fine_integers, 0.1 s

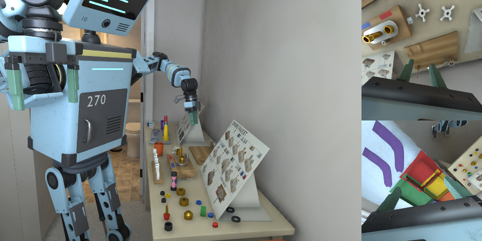R 337 -428 1232, 0 0 -100, 0 100 0, 110. L 277 473 1003, 20 2 -98, -7 100 0, 41. Base. Camera 809 -761 1317, -44 87 -22, 89 45 4
33682,-42805,123191,0,31410,15,11000,27750,47289,100300,-964,29419,147,4063,0,0,0

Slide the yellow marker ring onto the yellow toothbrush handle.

33657,-42837,123202,-1,31407,25,11000,30670,42507,100303,194,29606,41,4063,2,7,0
